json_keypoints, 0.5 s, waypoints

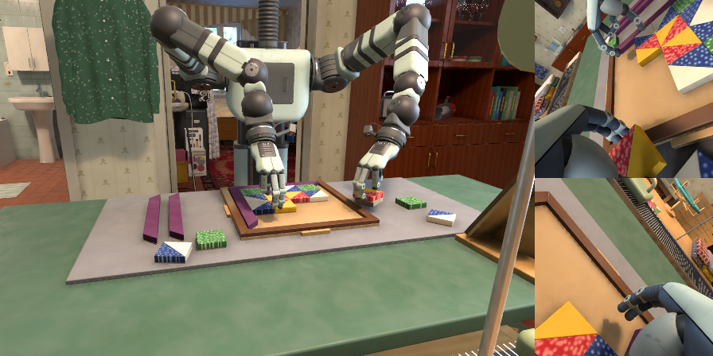R 542 -57 54, -8 0 -100, 99 12 -8, 59, tips 12 3 104, 20 75 105, 5 75 105, -8 34 56. L 527 164 52, 0 0 -100, -57 82 0, 45, tips 13 -10 104, 19 -68 105, 5 -68 105, -8 -36 47. Base. Camera 1229 -171 297, -95 14 -28, 14 99 1
{"right": {"points": [551.0, -57.3, 173.7, 502.5, -61.8, 57.1, 581.2, -52.7, 51.0], "thumb": [12.4, 3.0, 104.2], "index": [19.5, 74.7, 105.0], "middle": [5.3, 75.2, 105.0], "ring": [-8.5, 33.8, 55.5]}, "left": {"points": [527.0, 164.5, 171.6, 508.1, 191.0, 51.6, 545.4, 137.9, 51.6], "thumb": [12.9, -10.4, 104.3], "index": [19.3, -67.8, 105.3], "middle": [4.9, -68.0, 105.0], "ring": [-8.2, -35.6, 47.3]}, "base": [0.0, 0.0, 0.000]}

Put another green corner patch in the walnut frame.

{"right": {"points": [619.3, -147.1, 172.4, 579.6, -151.0, 52.4, 658.5, -141.9, 52.3], "thumb": [12.5, 2.3, 104.2], "index": [19.5, 74.5, 105.0], "middle": [5.3, 75.8, 105.0], "ring": [-8.5, 33.8, 55.6]}, "left": {"points": [514.8, 81.3, 172.0, 508.1, 105.2, 51.9, 521.6, 56.6, 52.1], "thumb": [13.8, -27.6, 101.5], "index": [18.8, -58.2, 103.9], "middle": [5.5, -59.2, 103.2], "ring": [-8.2, -35.2, 47.3]}}
